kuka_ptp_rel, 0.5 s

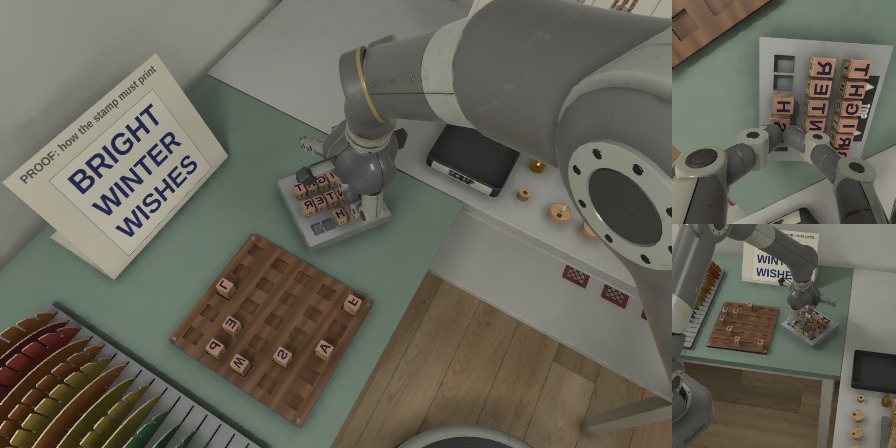R joints -14 41 -20 98 7 47 -22, 651 -7 70, 7 -1 -100, 99 -8 7, 0, tips 0 -14 176, 30 125 157, 0 9 178, -30 125 157. Torso joints 755. Camera 310 263 749, 40 -28 -87, -51 -86 5

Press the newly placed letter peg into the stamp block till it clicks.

PTP_REL {A1 0.33, A2 0.97, A3 0.39, A4 -0.22, A5 0.54, A6 -0.87, A7 0.04}
SET_thumb({thumb_x 0.0, thumb_y 24.6, thumb_z -13.2})
SET_index({index_x 0.0, index_y -7.8, index_z 6.7})
SET_middle({middle_x 0.0, middle_y -35.8, middle_z -22.8})
SET_ring({ring_x 0.0, ring_y -7.7, ring_z 6.8})
